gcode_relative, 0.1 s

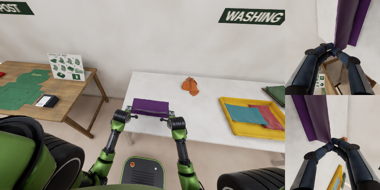R 503 -159 146, 86 -3 -51, 51 -1 86, 0, tips 0 -5 146, 12 4 147, -12 2 147. L 501 167 147, 86 -2 -51, -51 1 -86, 0, tips 0 5 146, 12 -5 147, -12 -4 148. Base. Head 8 52. Camera 105 10 861, 61 9 -79, 14 -99 0

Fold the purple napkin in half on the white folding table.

T1 G91 G1 X5.1 Y-0.4 Z-0.5 A0.0 B0.3 C0.0 S0.0
T2 G91 G1 X6.7 Y0.1 Z-0.8 A0.1 B0.7 C0.3 S0.1
